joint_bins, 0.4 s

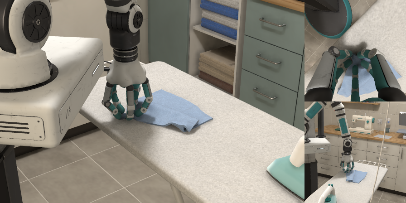R joints -71 33 131 1 15 31, 180 356 897, 0 0 -100, 77 63 0, 34, tips 0 -26 146, 21 -7 145, 14 19 144, -15 21 145, -18 -6 147. Torso joints 787. Camera 421 -746 1498, -14 88 -45, 99 15 -1

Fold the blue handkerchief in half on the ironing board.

128 123 130 128 131 128 83 128 129 128 127 128 127 131 133 128 128 127 127 130 129 127 128
